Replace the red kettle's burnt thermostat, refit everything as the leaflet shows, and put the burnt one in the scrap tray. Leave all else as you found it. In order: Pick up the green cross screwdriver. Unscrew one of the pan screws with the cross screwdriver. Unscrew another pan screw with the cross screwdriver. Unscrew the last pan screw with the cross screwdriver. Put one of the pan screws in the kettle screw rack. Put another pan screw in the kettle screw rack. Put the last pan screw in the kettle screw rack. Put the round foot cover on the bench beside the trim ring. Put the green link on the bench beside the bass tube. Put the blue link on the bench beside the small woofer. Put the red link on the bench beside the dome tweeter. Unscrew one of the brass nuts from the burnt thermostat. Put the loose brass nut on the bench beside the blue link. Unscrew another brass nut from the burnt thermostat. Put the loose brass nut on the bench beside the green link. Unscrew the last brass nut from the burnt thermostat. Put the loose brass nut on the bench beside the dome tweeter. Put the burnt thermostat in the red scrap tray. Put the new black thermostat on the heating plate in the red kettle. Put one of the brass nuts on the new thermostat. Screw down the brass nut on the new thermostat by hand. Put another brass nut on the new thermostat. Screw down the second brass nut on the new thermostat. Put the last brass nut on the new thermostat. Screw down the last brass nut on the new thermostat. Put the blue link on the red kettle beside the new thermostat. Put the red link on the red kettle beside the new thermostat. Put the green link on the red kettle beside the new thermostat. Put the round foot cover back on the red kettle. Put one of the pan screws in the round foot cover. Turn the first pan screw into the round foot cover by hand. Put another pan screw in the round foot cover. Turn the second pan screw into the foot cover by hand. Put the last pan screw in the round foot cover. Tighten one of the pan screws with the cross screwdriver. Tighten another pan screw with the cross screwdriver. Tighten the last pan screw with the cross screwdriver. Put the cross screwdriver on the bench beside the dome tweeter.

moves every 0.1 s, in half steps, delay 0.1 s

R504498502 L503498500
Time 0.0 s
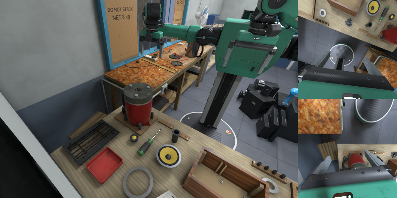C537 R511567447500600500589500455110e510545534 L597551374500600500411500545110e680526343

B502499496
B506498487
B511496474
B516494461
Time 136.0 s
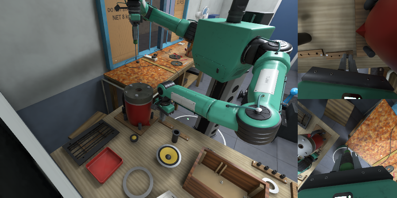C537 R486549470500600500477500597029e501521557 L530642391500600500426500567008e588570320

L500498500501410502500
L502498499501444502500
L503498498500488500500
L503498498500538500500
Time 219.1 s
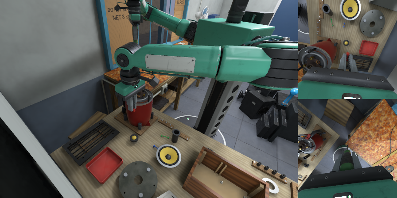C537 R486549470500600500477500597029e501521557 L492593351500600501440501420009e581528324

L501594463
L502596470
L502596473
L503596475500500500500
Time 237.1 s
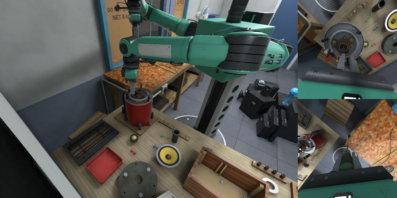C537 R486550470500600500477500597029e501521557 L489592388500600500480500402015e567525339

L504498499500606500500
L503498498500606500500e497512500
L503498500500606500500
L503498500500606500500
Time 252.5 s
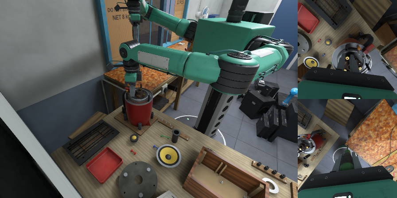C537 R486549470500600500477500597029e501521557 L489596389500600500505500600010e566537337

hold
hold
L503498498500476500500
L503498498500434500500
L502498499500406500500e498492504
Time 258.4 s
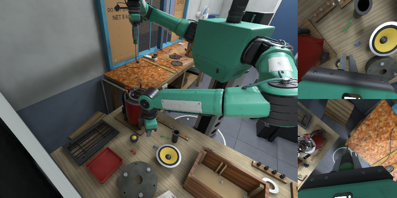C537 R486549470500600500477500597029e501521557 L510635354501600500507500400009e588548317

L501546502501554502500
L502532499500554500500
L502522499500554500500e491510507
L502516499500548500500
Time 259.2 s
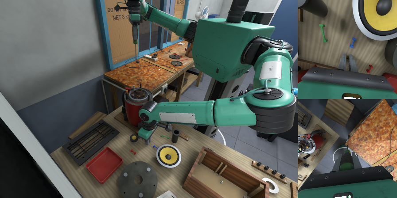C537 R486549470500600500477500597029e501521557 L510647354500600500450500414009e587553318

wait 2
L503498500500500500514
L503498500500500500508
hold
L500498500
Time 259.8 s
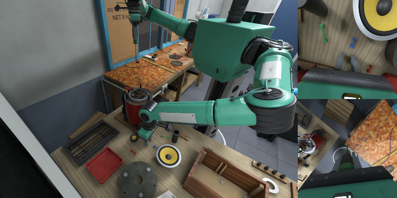C537 R486549470500600500477500597029e501521557 L510647354500600500450500414017e587553318

hold
hold
hold
hold
L504482499
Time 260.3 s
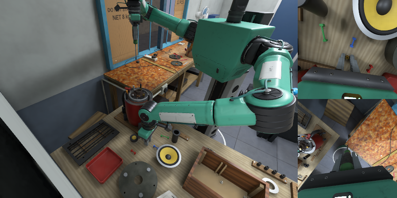C537 R486549470500600500477500597029e501521557 L509647354500600500450500414017e587553318

L504464499
L504442499
L506422498500504500500
L504402499500522500500
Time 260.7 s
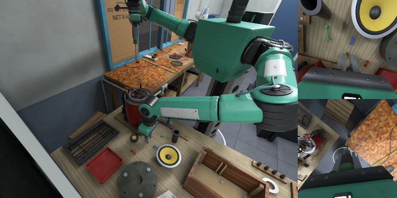C537 R486549470500600500477500597029e501521557 L510635354500600500449500414017e589547316

L504392502500540500500
L501392502499546498500e509444498
L498394504499548498500
L498394504500550500500
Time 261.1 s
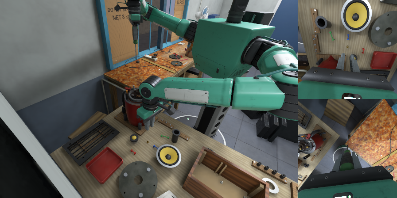C537 R486549470500600500477500597029e501521557 L510612355500600500424500436017e592535315

L499392506500550500500
L498394520500548500500
L493406539500548500500
L486438565502548499500e463474530
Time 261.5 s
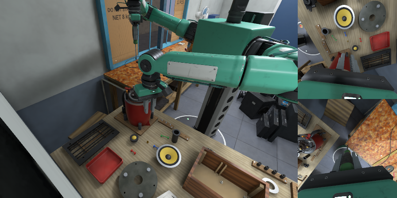C537 R486549470500600501477499597029e501521557 L509589359499600500405499468017e592526317

L480472587500548497503e446486541
L475490600500548500500e435496550
L473496601500548500496e436498554
L477496600500548500500
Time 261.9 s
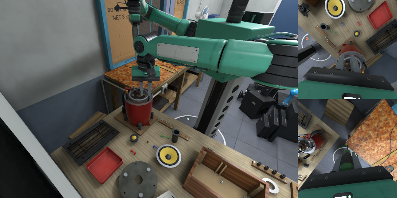C537 R485550470500600500477500597029e501521557 L503586380501600500400501505020e579524327

L482496599501548502500
L485502587501548502500
L484512567500548500500
L490522539500548500500
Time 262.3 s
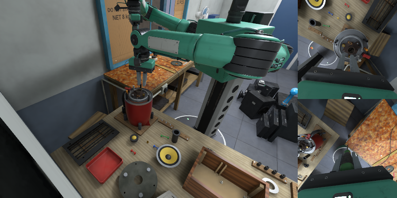C537 R486549470500600500477500597029e501521557 L499586399501600500409501541016e569525337

L498528514501546502500
L502516499501528502500
L503504498
hold
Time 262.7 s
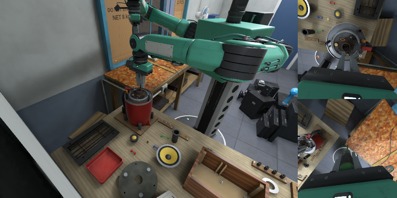C537 R486549470500600501477500597029e501521557 L498591400500600500420500560016e567528338

hold
hold
hold
hold
hold
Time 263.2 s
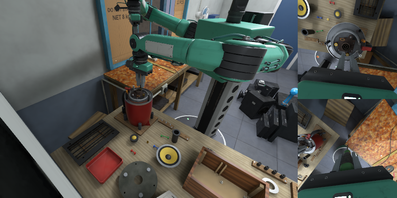C537 R486549470500600500477500597029e501521557 L498591401500600500420500560016e567528338

hold
L504512502500500500503
L505524503
L504524502500500500496
L502516499
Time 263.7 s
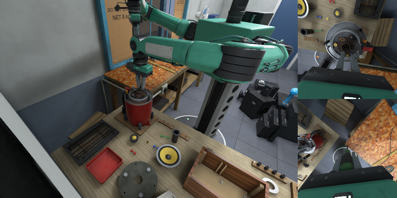C537 R486549470500600500477500597029e501521557 L498594401500600500420500560019e567530338

L502508499
hold
hold
L503498500500500500485
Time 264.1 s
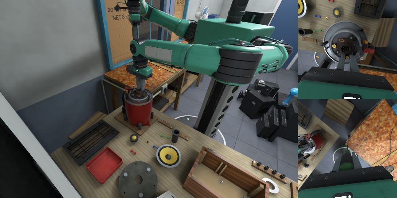C537 R486549470500600500477500597029e501521557 L498596401500600500420500560016e566531338

hold
hold
hold
L503498500501476502500
L503500500501436502500e500490503
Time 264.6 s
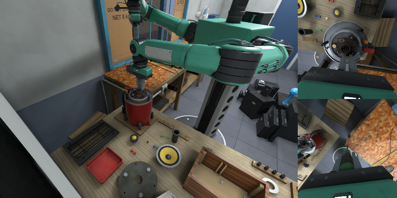C537 R486549470500600500477500597029e501521557 L498596401501600500419501558009e566531338

L503500500500406500500
L504500499500398500500
L504500499500398500500
L503500500500398500500
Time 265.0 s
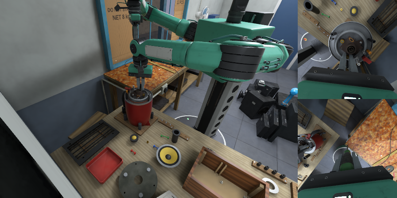C537 R486549470500600500477500597029e501521557 L498596401500600500400500493009e567528339

L503500500500396500500
L503502500498396501500
L503502500498396501500e498486507
L503502500500398500500
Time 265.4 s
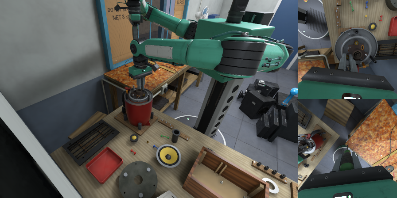C537 R486549470500600500477500597029e501521557 L498596401500600500434500424009e567525340

L503502500500398500500
L503502500500396500500e499484508
L503504500500396500500
L502504499500396500500
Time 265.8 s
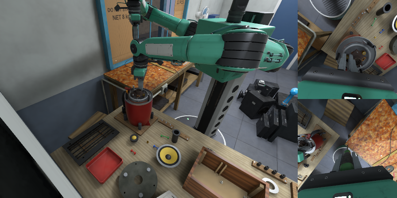C537 R486550470500600500477500597029e501521557 L498596401500600500507500400009e567521341

L502504499500398500500
L502502499500398500500
L503502498498396501500
L503502498498396501500e499478511
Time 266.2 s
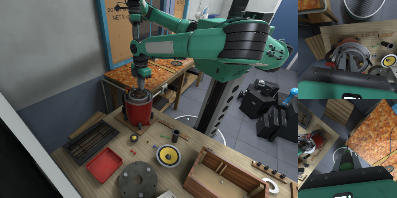C537 R486549470500600500477500597029e501521557 L498596401500600500575500434009e567517343

L503502498500398500500
L503502498500398500500
L503502498500420500500
L503502498500462500500
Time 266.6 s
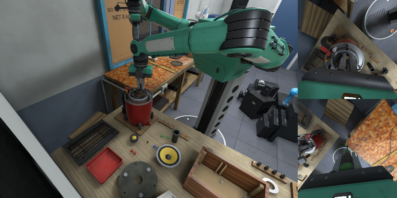C537 R486549470500600500477500597029e501521557 L498596401500600500600500504009e567512345

hold
hold
L502498499500500500500
hold
hold
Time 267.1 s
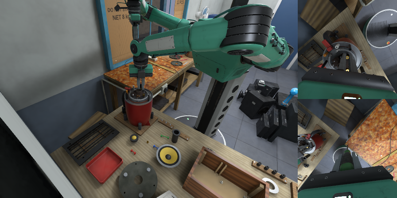C537 R486549470500600500477500597029e501521557 L498596401500600500599500514009e567512345

hold
L503498500500500500500
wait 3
L503498500500500500515
L503498500500500500503
hold
L503492498
L503482498
L504476499500528500500
L506480498498568501503
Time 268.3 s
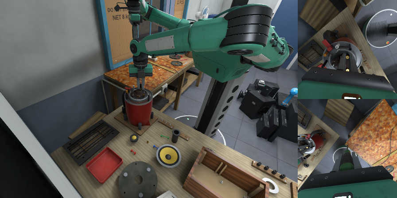C537 R485550470500600500477500597029e501521557 L498594401500600500599500511012e568511345

L505490496500592500500
L503494498500598500500
L502498499500600500500
L503498500500600500500
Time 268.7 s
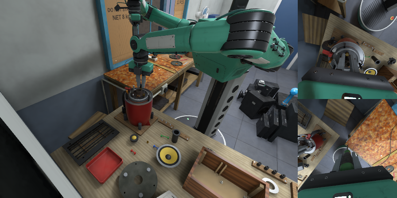C537 R486549470500600500477500597029e501521557 L498592401500600500584500445015e568516342

L503500500500600500500
L503498500500600500500e498516497
L502498499501600502500
L503498498501600502500
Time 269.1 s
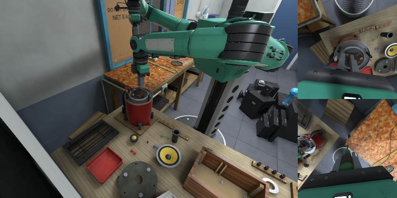C537 R486550470500600500477500597029e501521557 L498592401500600500523500403015e567520341

L503498498500600500500
L504498499500600500500
L503500500500600500500
L502500499500600500500
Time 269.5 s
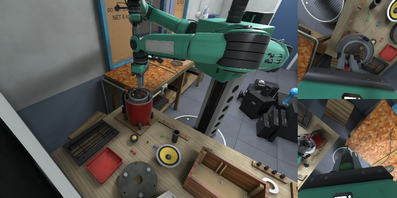C537 R486549470500600500477500597029e501521557 L498592401500600500449500414015e567524339

L502498499500600500500e496512501
L503498498500600500500
L503504500500600500500
L502512499500600500500
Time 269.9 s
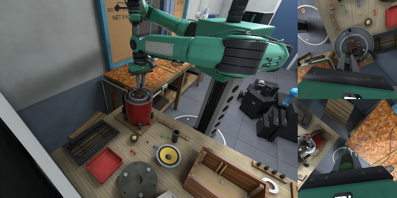C537 R486549470500600500477500597029e501521557 L498592401500600500404500473015e567527339

L502518499500600500500
L502518499500600500500
L504512502500600500500
L504512502502600499500e497516500
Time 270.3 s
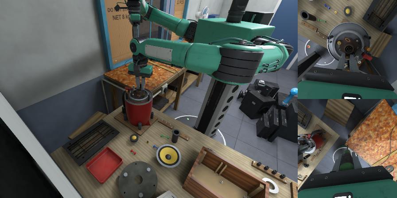C537 R486549470500600500477500597029e501521557 L498595401500600499411500546015e566532338

L504512502502574499500e495508504
L503504500500534500485e498506501
hold
hold
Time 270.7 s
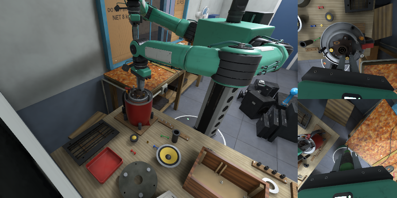C537 R485550470500600500477500597029e501521557 L498597401500600500439500580009e566533338

hold
hold
L503496500500472500500
L503496500500432500500
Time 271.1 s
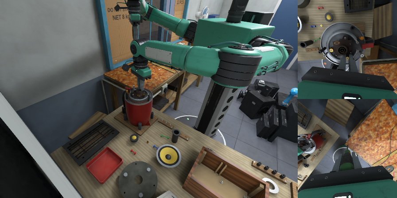C537 R486549470500600500477500597029e501521557 L498597401500600500437500578009e566533338

L503496500500408500500
L504496499500402500500
L503496500500400500500e500490503
L503496500500400500500
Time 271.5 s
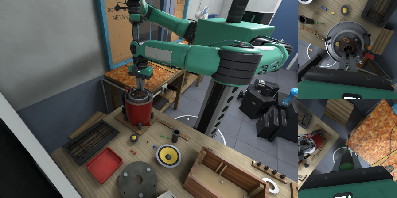C537 R486549470500600500477500597029e501521557 L498597401500600500402500521009e566531338

L504496499500400500500
L504496499500400500500e499484506
L503496498500400500500
L502496499498400501500
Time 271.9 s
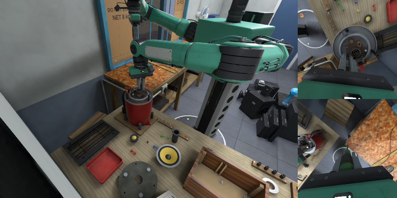C537 R486550470500600500477500597029e501521557 L498597401500600500415500448009e566528339

L502498499498398501500
L503498498500400500500
L502496496501400502500
L502496496498400501500
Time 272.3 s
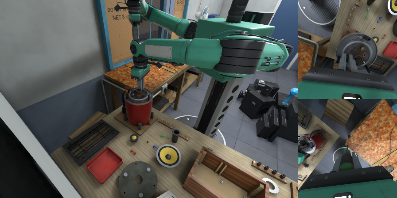C537 R486549470500600500477500597029e501521557 L498596401500600500475500403009e567525340

L503498498498400501500e497482510
L504498499500400500500
L504496499500400500500
L503496498500400500500
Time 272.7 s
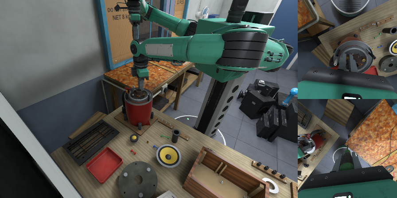C537 R486550470500600500477500597029e501521557 L498596401500600500549500413009e567521341

L503496498500400500500
L502496499500400500500e497478512
L503498498498400501500
L503498498498400501500
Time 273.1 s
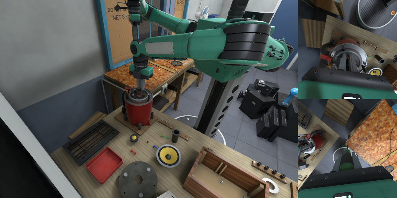C537 R486549470500600500477500597029e501521557 L498596401500600501596500471009e567516343

L503498498500426500500
L503498498500468500500
hold
hold
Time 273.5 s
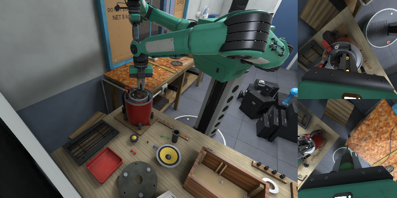C537 R486550470500600500477500597029e501521557 L498596401500600500599500513009e567515343

L503498498500500500515
L503498498500500500503
L503496500
L501486502
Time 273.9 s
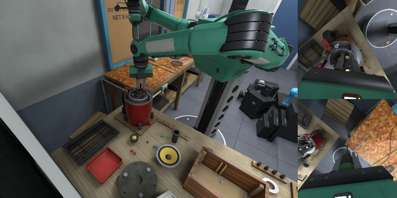C537 R486549470500600500477500597029e501521557 L498596401500600500599500514013e567515343

L501478502500510500500
L503478500500548500500
L504484499500582500503
L503490500500598500500
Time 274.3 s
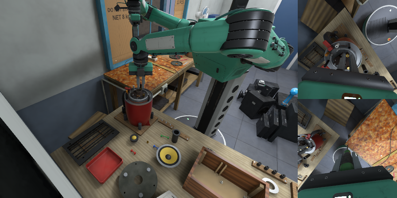C537 R486549470500600500477500597029e501521557 L498592401500600500599500489013e568515342

L502496499500600500500
L502500499500600500500
L504500499500600500500
L504500499501600502500e498516497
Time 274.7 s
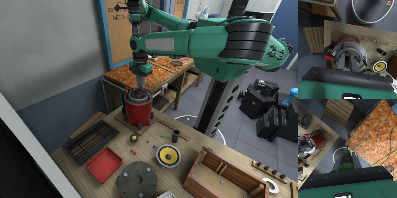C537 R486549470500600500477500597029e501521557 L498592401501600500565500424015e567520341

L503498500501600502500
L503498500500600500500
L503498498500600500500
L502498499500600500500
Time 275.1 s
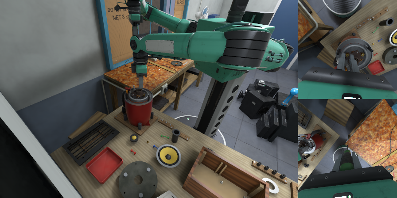C537 R486549470500600500477500597029e501521557 L498592401501600500494500400015e567523340

L503498500500600500500
L504498502501600502500
L504498499501600502500
L504498499500598500500e497512500
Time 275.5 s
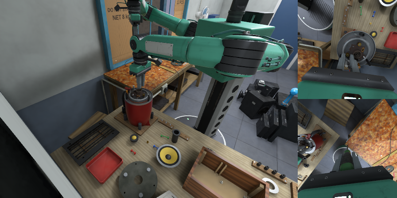C537 R486549470500600500477500597029e501521557 L498592401500600500427500432015e567527339

L503500500500600500500
L503508500500602500500
L504516499500600500500
L504516499500600500500
